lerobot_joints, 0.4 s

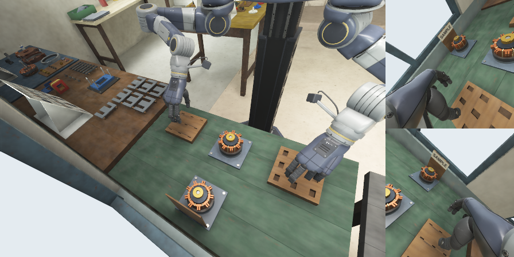R joints 65 97 -91 124 63 -65 63, 440 -196 960, 0 0 -100, 100 9 0, 70, tips 15 4 124, 24 89 125, 6 89 125, -10 40 66, -22 39 60. L joints 72 62 -76 112 63 -75 7, 463 242 922, 0 0 -100, -91 43 0, 64, tips 15 -7 124, 23 -86 125, 6 -86 125, -10 -40 66, -21 -39 60. Torso joints 537. Base. Camera 780 165 1441, -46 -45 -77, -53 83 -17
{"right_j1.pos": 64.8, "right_j2.pos": 97.1, "right_j3.pos": -91.0, "right_j4.pos": 124.1, "right_j5.pos": 62.6, "right_j6.pos": -64.9, "right_j7.pos": 62.8, "right_grip.pos": 73, "right_thumb_x.pos": 14.6, "right_thumb_y.pos": 4.1, "right_thumb_z.pos": 124.2, "right_index_x.pos": 23.7, "right_index_y.pos": 89.3, "right_index_z.pos": 125.1, "right_middle_x.pos": 6.4, "right_middle_y.pos": 89.1, "right_middle_z.pos": 124.7, "right_ring_x.pos": -9.9, "right_ring_y.pos": 40.0, "right_ring_z.pos": 65.9, "right_little_x.pos": -21.6, "right_little_y.pos": 39.3, "right_little_z.pos": 59.6, "left_j1.pos": 72.2, "left_j2.pos": 61.6, "left_j3.pos": -76.1, "left_j4.pos": 112.2, "left_j5.pos": 62.9, "left_j6.pos": -75.3, "left_j7.pos": 6.5, "left_grip.pos": 67, "left_thumb_x.pos": 15.1, "left_thumb_y.pos": -7.3, "left_thumb_z.pos": 124.5, "left_index_x.pos": 23.4, "left_index_y.pos": -86.3, "left_index_z.pos": 125.4, "left_middle_x.pos": 6.1, "left_middle_y.pos": -86.4, "left_middle_z.pos": 125.1, "left_ring_x.pos": -9.9, "left_ring_y.pos": -40.3, "left_ring_z.pos": 65.6, "left_little_x.pos": -21.3, "left_little_y.pos": -38.8, "left_little_z.pos": 59.7, "t1.pos": 536.6, "forward.pos": 0.0, "left.pos": 0.0, "turn_left.pos": 0.0}

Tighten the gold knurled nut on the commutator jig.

{"right_j1.pos": 68.5, "right_j2.pos": 96.7, "right_j3.pos": -90.5, "right_j4.pos": 123.3, "right_j5.pos": 64.1, "right_j6.pos": -63.5, "right_j7.pos": 59.0, "right_grip.pos": 73, "right_thumb_x.pos": 14.6, "right_thumb_y.pos": 4.0, "right_thumb_z.pos": 124.2, "right_index_x.pos": 23.7, "right_index_y.pos": 89.5, "right_index_z.pos": 125.1, "right_middle_x.pos": 6.3, "right_middle_y.pos": 89.3, "right_middle_z.pos": 124.8, "right_ring_x.pos": -9.9, "right_ring_y.pos": 40.0, "right_ring_z.pos": 66.0, "right_little_x.pos": -21.4, "right_little_y.pos": 39.3, "right_little_z.pos": 59.6, "left_j1.pos": 72.1, "left_j2.pos": 61.6, "left_j3.pos": -76.1, "left_j4.pos": 112.1, "left_j5.pos": 62.9, "left_j6.pos": -75.3, "left_j7.pos": 6.5, "left_grip.pos": 67, "left_thumb_x.pos": 15.0, "left_thumb_y.pos": -7.7, "left_thumb_z.pos": 124.5, "left_index_x.pos": 23.4, "left_index_y.pos": -86.5, "left_index_z.pos": 125.4, "left_middle_x.pos": 6.0, "left_middle_y.pos": -86.6, "left_middle_z.pos": 125.1, "left_ring_x.pos": -10.0, "left_ring_y.pos": -40.1, "left_ring_z.pos": 65.2, "left_little_x.pos": -21.1, "left_little_y.pos": -38.8, "left_little_z.pos": 59.8, "t1.pos": 536.6, "forward.pos": 0.1, "left.pos": 0.0, "turn_left.pos": 0.0}
